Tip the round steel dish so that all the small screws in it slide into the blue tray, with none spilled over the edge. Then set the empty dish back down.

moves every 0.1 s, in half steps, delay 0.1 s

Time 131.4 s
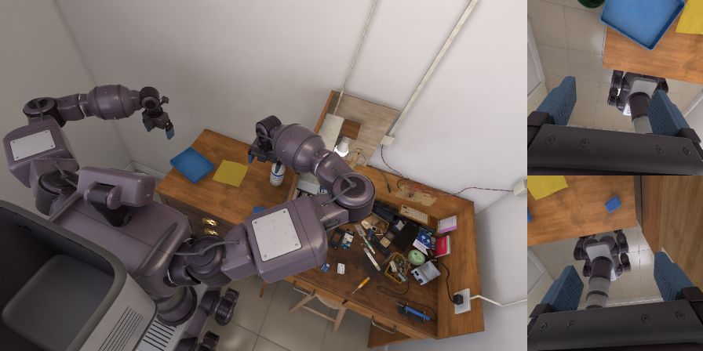C553 R517694411502600499591498459094e565634340 L404715467502600502592499462094e322668435

hold
R491494496501502504500 L504500501
R475486490500506508500 L511498501
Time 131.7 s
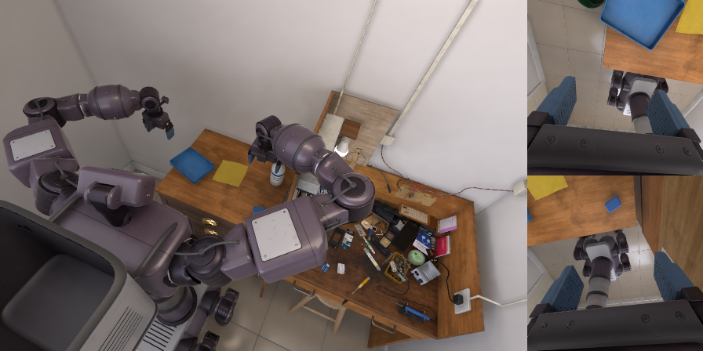C553 R517694411502600499591498459094e565634340 L404715467502600501592499462094e322668435

R453470473498510517500 L522498504501500498500
R433452452499516527500 L535498507505502496500
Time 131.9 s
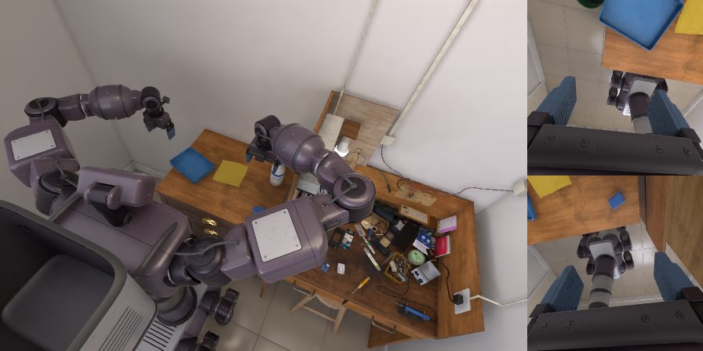C553 R514692410498600499590502457094e565634339 L406715467502600502592499462094e323668435

R433438429498520532500 L552498508507502496500
R447434413496520532500e513478426 L565498511507502494500
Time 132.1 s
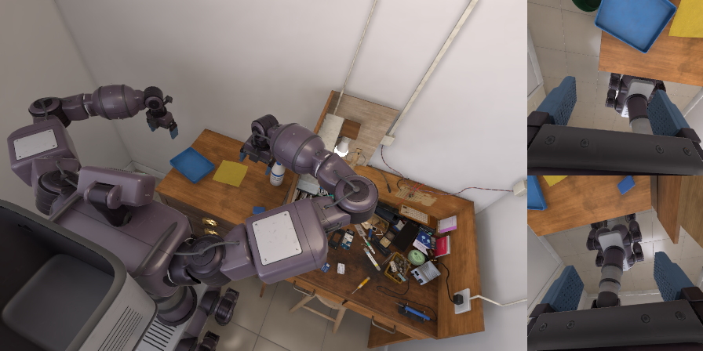C553 R507687404488599500587511451094e565633337 L410715468503600503592498461094e325669437

R471438404494520531500e515482403 L575498515507504494500
R490444397493518529500e515490382 L578500518509504493500
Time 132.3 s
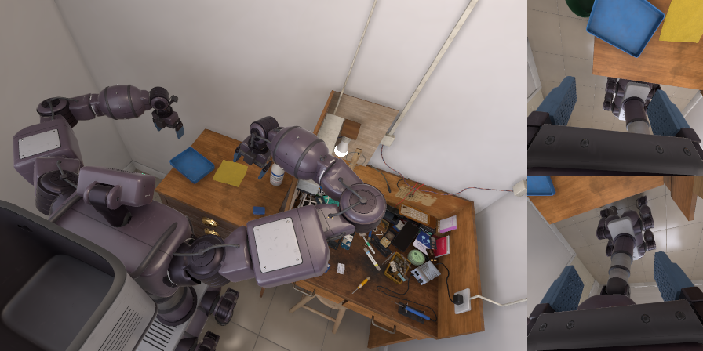C553 R502681395477597500582519445094e567631330 L417715470505600505592497460094e330670439

R512454393490516525500e513500366 L580500517509504493500
R530462390490516524500 L583496516508502492497
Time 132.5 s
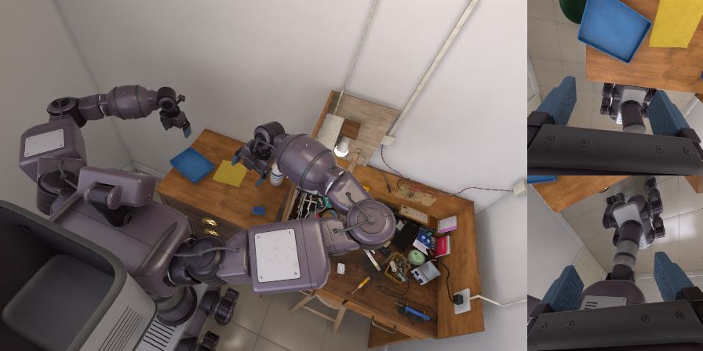C553 R501676384468595499576525440094e568629318 L425715472507599508591497459094e336672442

R542478391489514522500 L583498514508502492500
R551492392488514518500 L583498514511502493491
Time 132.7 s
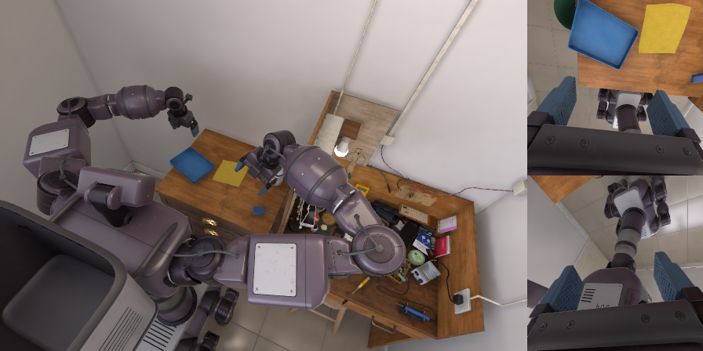C553 R505672373461592498570529435094e569630304 L433714473510599511591495458094e343673444

R561510396487512514500 L581498515511504493500
R566524401487512512500 L581498515509504493483
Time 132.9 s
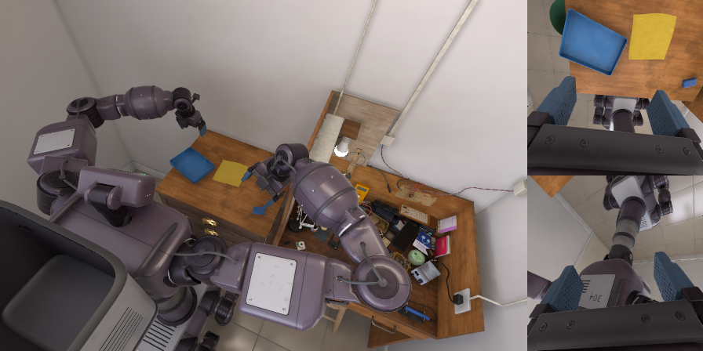C553 R510672363455589497565530431094e567632288 L442714475512598514590495457087e350674446

R570538408486510510500 L581498517509504493500
R572550416486510508500 L582498519509504493491e569498508
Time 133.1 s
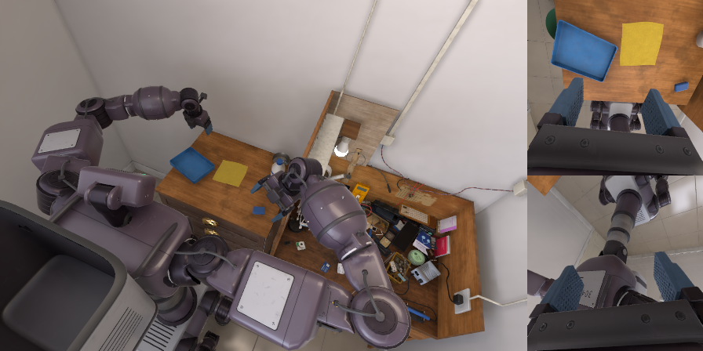C553 R517675353452587495561530427094e564634274 L450714476515598516589494456077e357675447

R569564425485510504500 L582498519508502492500e568496504
R562576431484508502500e465504441 L581498517508502492490
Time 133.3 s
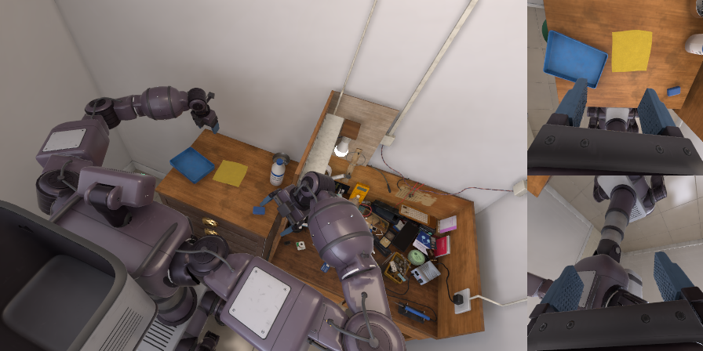C553 R524680344449586493558528423094e559635263 L458714478517597519589493454068e364675448

R553586438484508500500 L581496515508502492500
R547598444484508500500 L581498515509504493490
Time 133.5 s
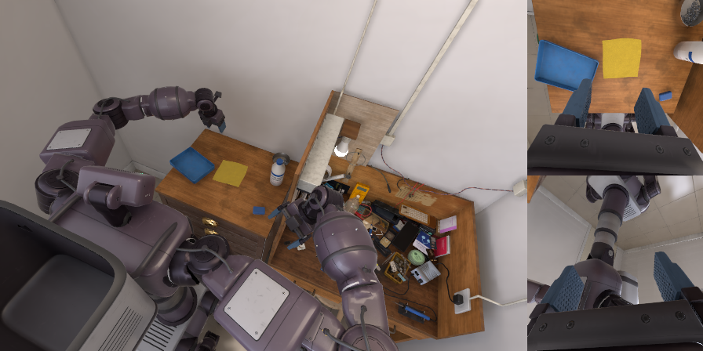C553 R530688338448585490555524420094e555635257 L467713480520596522588492453058e371675448

R538606448485508498500 L583494516511504493500
R530610450484508496500 L583494514511504493492
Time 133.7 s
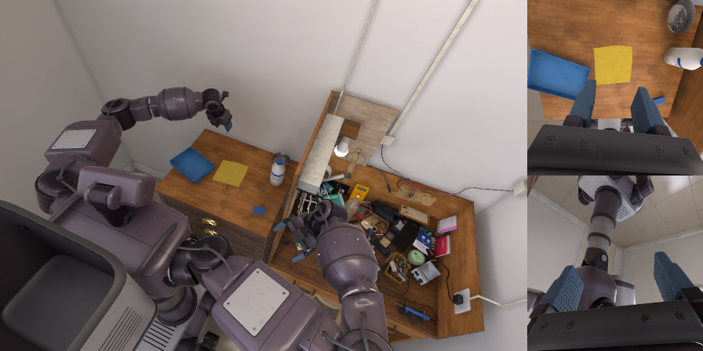C553 R534698332447584487553520417094e553635254 L475713481523594524587491452048e378675448

R522608450484508494500 L582494513509502493500
R513606451483508492500 L581496515508502492494
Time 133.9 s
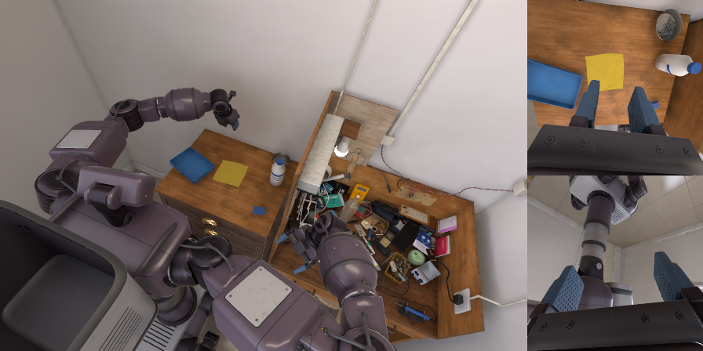C553 R537710327448584483551515415094e553635255 L483712483525593527586491451040e386675447

R511606449485510492500 L583498516508504492500
R508604446487510491500 L583498516508504492496
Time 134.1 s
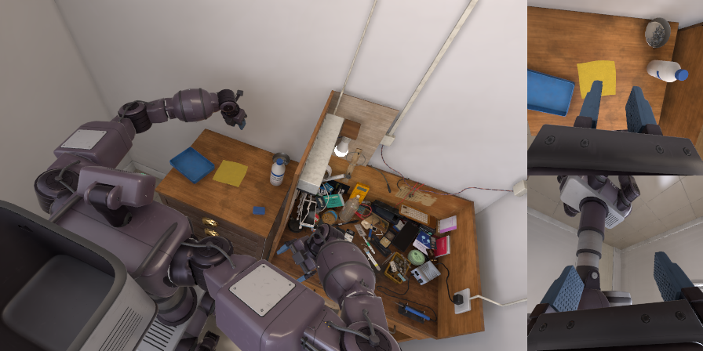C553 R538721322449584480548509413094e554634257 L492712484528592529586490450034e394675445

R513600436487510489500e514510515 L578498514509502493500
R519594426486510487500 L570496514509502493500
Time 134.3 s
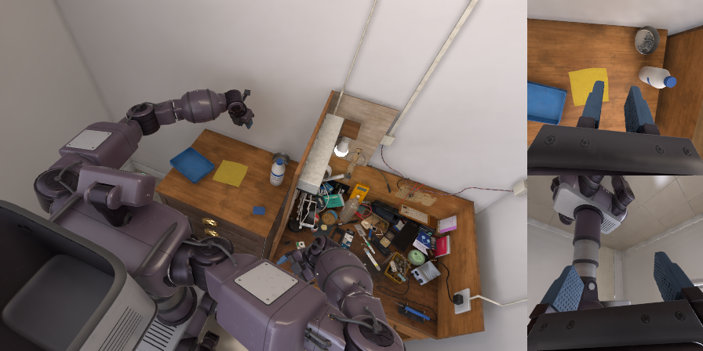C553 R539731316451584478545503411094e556634259 L500712486530590531585489448030e402675443

R530584419486512487500 L559498511509502493500
R536572411487512489500 L548498509507502494500
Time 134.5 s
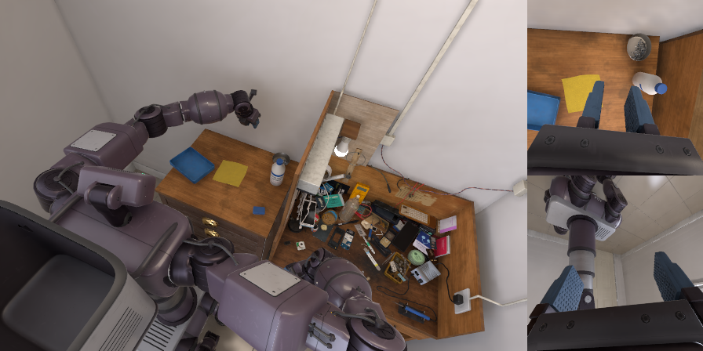C553 R541741308454585476542497409094e557636260 L507711487532589533584489447030e410674440

R539552423491510490500 L535500507
R534532443493506491500 L524498506
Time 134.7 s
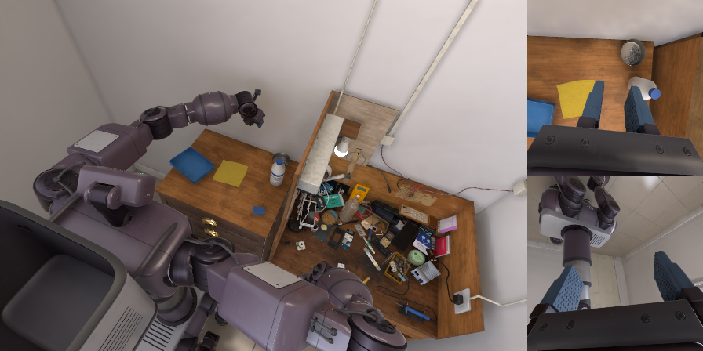C553 R545748299455586474538491408094e558636261 L512711488534587534584488447030e415674438

R523516469 L513498503502500499500
hold
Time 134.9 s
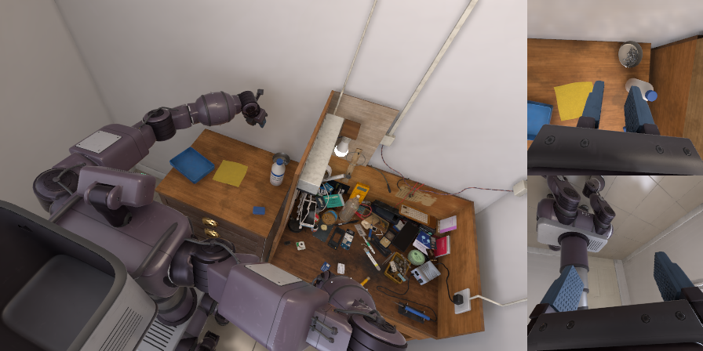C553 R548750293457586473536489407094e558636261 L514711488534587535584488447030e419673436

R502500499
hold
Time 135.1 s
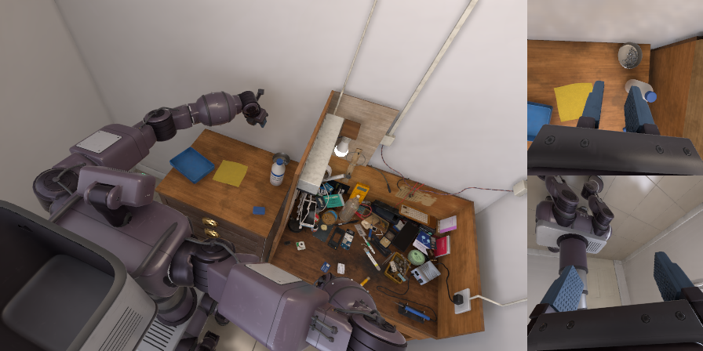C553 R549751293457586473536489407094e558636261 L514711489534587535584489446030e419673435

L500500500
R501502502 L500504500
R501508504e501506504 L498512501e497518503
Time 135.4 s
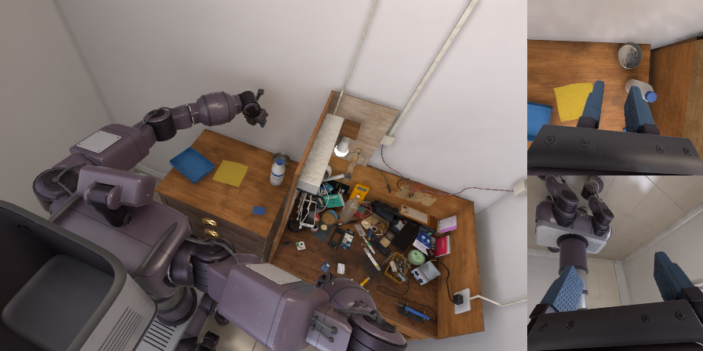C553 R549751293457586473536488407094e558636261 L514711489534587535584489447030e419673435

R501520502e503514510 L498524501e495538505
R500532500e502524514 L498538501e497554505
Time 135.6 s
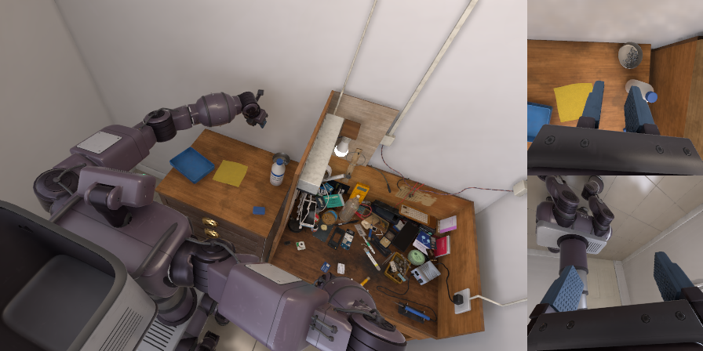C553 R549752293457586473536488407094e558636261 L514713488534587535584489447030e419674435

R501540502e505530517 L502546501e498562507
R500550500e508538521 L502556499e498572509
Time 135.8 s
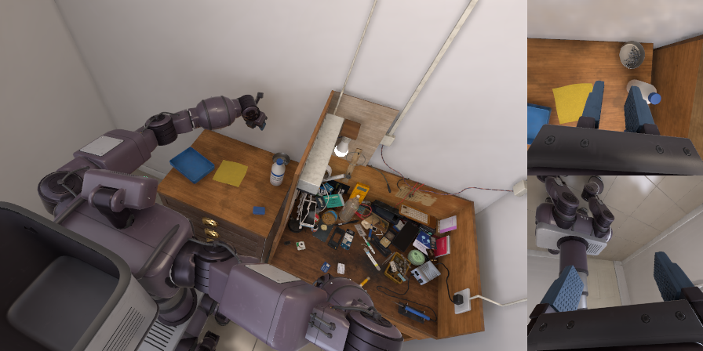C553 R549755293457586473536488407094e558638263 L514717489534587535584489447030e419679436

R500556500498500501500e511542526 L501562502498500501500e499578511
R500554500e509542526 L501558502e497574513
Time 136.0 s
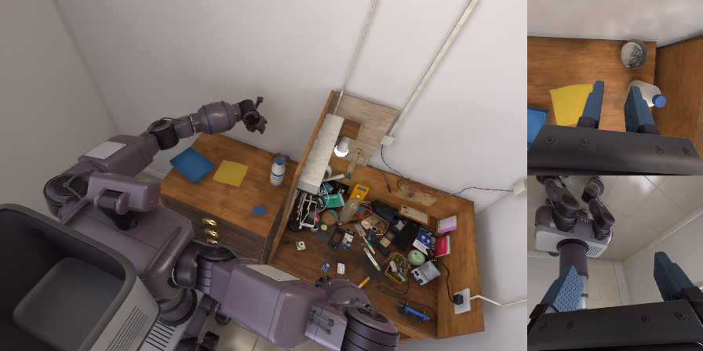C553 R549761293457586473536488407094e559642265 L514723488534587535584489447030e419687437

R500548500e507536525 L501554502e495568518
R500544500e504532524 L500550500e493566521
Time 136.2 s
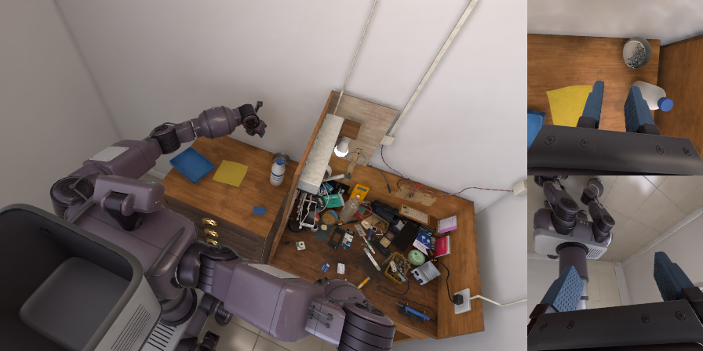C553 R549767293457586472536488407094e560647268 L514729489534588534584488447030e418694438

R500544500e505532526 L500550500e495568520
R500542500498500501500e506530528 L501548502e496566522
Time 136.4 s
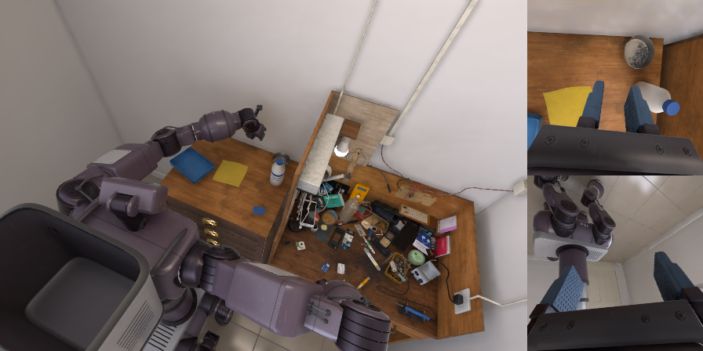C553 R549771293457586472536488407094e561650270 L514734489534587534584488447030e418701440

R500540500e504528530 L501546502498500501500e496564524
R500542500e507528533 L501546502e497566526
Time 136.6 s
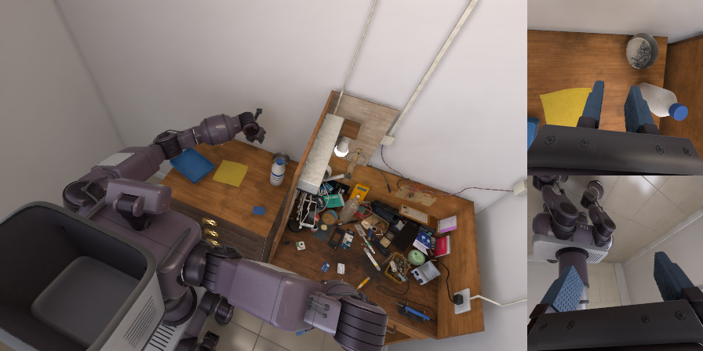C553 R549775293457586471536487407094e561653273 L514739489534588534584488447030e417708442

R499546498e509530539 L500550500e497572526
R500544500e509530541 L502548499e497570528
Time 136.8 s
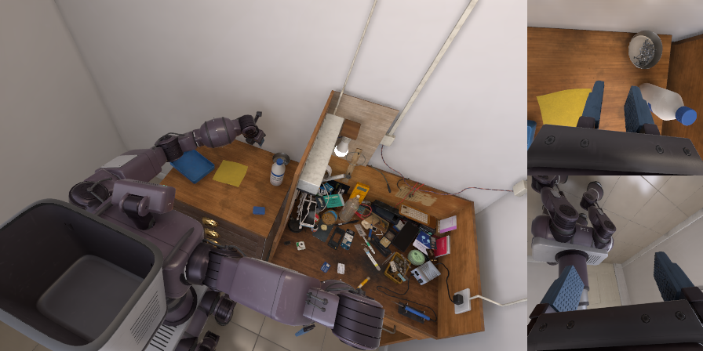C553 R549780293457586471536487408094e562656276 L514744489534588534584488447030e417715445

R500542500e510528543 L500546500e497570528
R500540500500500500500e510528543 L500540500e499568527
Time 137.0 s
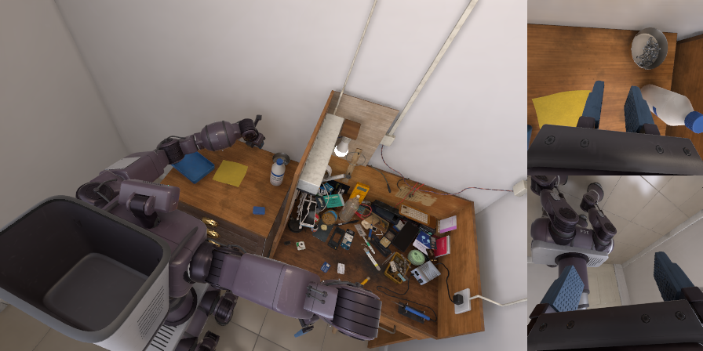C553 R549784293457585471536487408094e563659281 L514749489534588534584488447030e416722447

R499542498e511530547 L500544500498500501500e499570527
R500542500e511530549 L502542501e502570529
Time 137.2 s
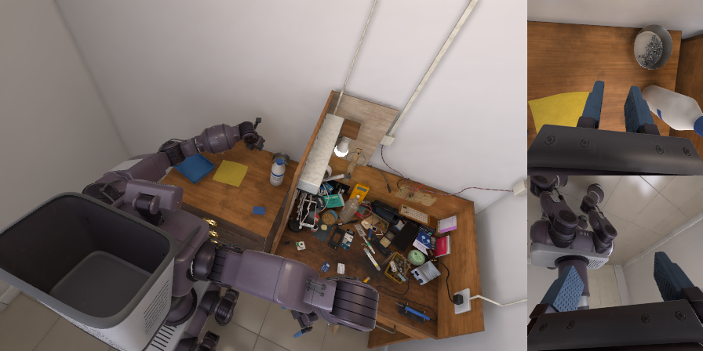C553 R549788293457585471536487408094e564662285 L514753489534588534584488447030e416729450

R500540500e512530553 L500542500e502572529
R500540500e513532555 L500538500e502572529
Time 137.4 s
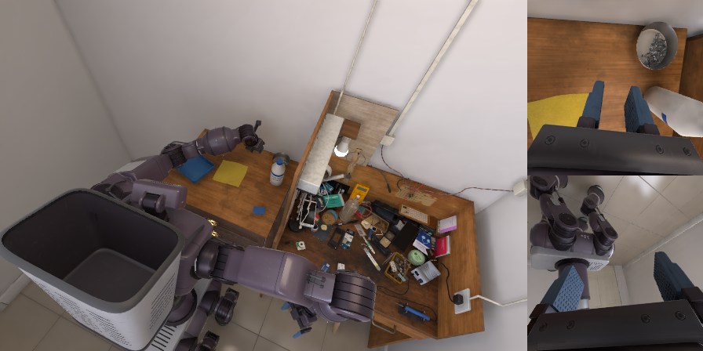C553 R549793293457585471536487408094e565665290 L514758489534588533584488447030e416737453

R500542500e515534556 L500540500e504576528
R500544500e517538560 L500540500502500499500e507578527
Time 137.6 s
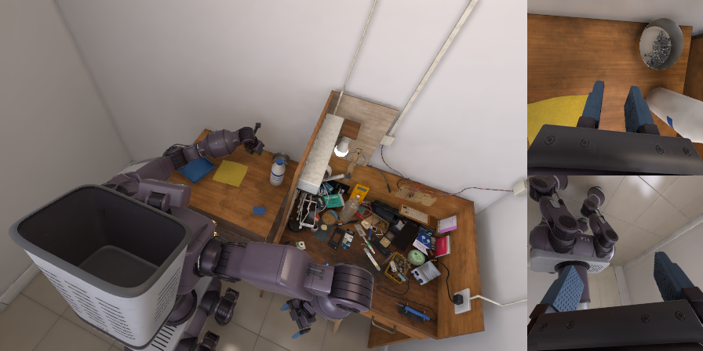C553 R549797293457585471536487408094e567669295 L514762489534588533584488447030e416744456

R501544502502500499500e517538560 L500536500e509578525
R501538502e514534556 L500524500502500499500e513572525
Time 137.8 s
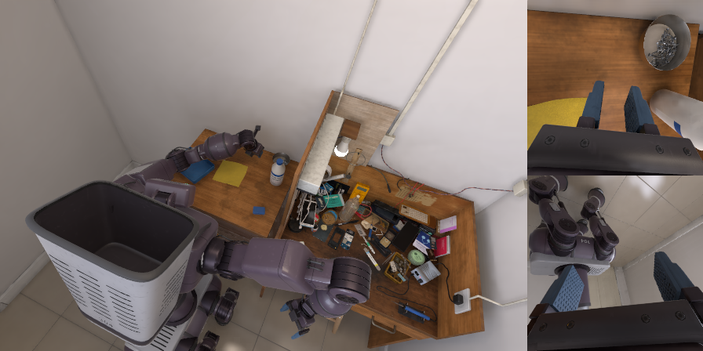C553 R549801293457585471536487408094e568673301 L514766489534588534584488447030e417752459

R501528502502500499500e506526550 L499512498502500499500e515564525
R501516502502500499500e503516534 L499504498504500499500e514544513
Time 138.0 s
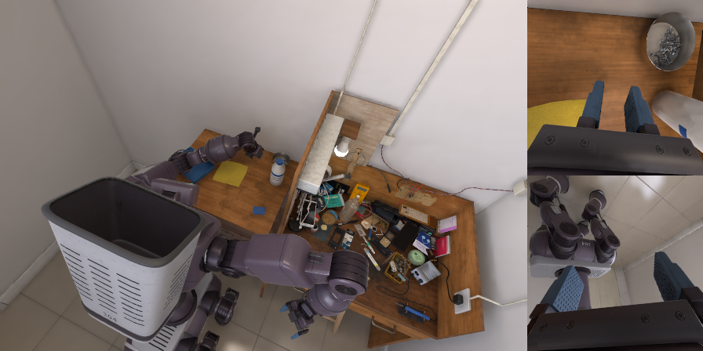C553 R549805293457586472536487407094e570676307 L514768489534588534584488446030e418760461

L500494500e509520502
R501500498501500498500
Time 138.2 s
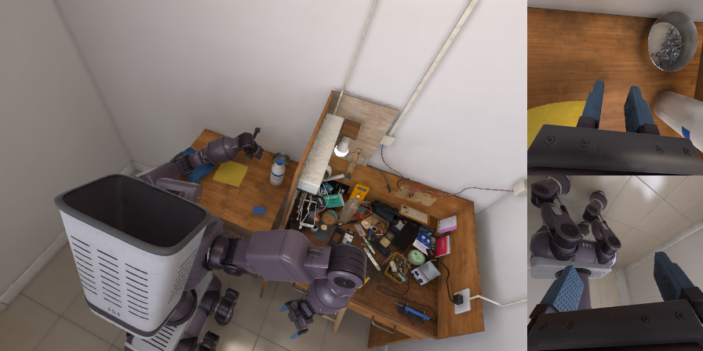C553 R549806294457586472536488407094e570678312 L514768489535587535584488446030e419765463

hold
R500504500 L501512502
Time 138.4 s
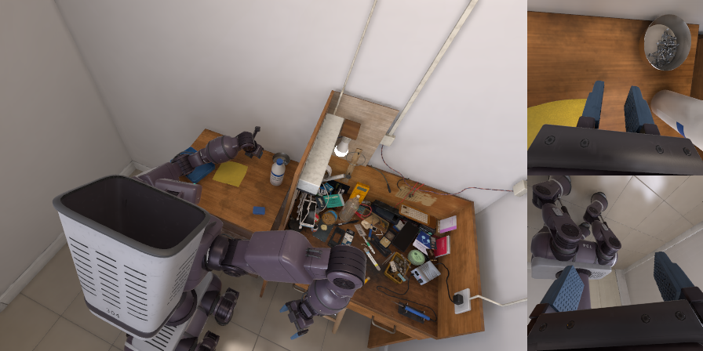C553 R549806293458587473536489407094e570678312 L514766488535587536583488446030e420765463

hold
hold
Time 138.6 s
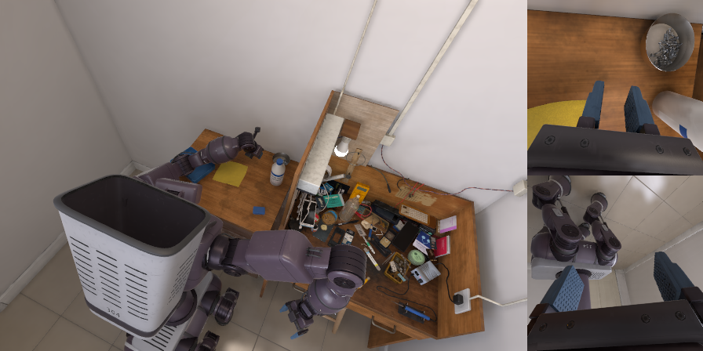C553 R549807294458587473536488407094e570678312 L514768489535587535584488446030e420765463

Le488476516
Le477456529
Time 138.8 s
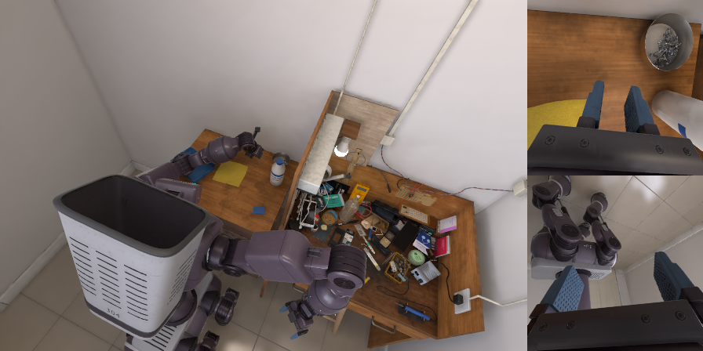C553 R549807293458587473536488407094e570678312 L514767488535587535583488446030e420765463

Le473444537
Le476444532
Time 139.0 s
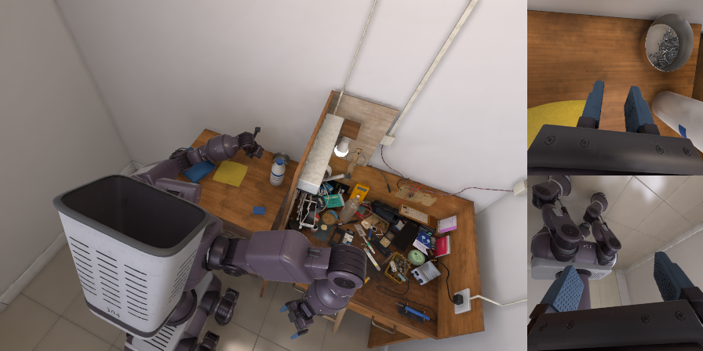C553 R549807293458587473536488407094e570678312 L514767489535587536584489446030e418761466

Le479442529
Le480438526
